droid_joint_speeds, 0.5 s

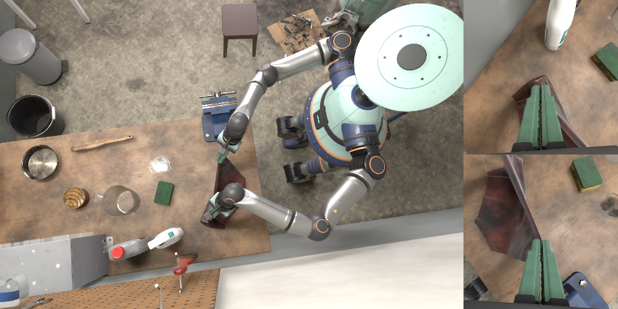R joints 78 -8 -51 65 -129 91 10, 557 110 149, 35 34 -87, 74 -68 3, 2. L joints 106 39 -99 73 -105 82 73, 623 319 156, 41 25 -88, 61 -79 6, 2. Torso joints 317. Camera 553 328 1353, -3 -19 -98, -99 14 1

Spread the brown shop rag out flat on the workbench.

[0.28, 0.02, -0.10, 0.36, 0.37, 0.35, 0.48, 1.00, 0.29, 0.16, 0.08, 0.30, 0.29, 0.62, 0.13, 1.00, 0.002]
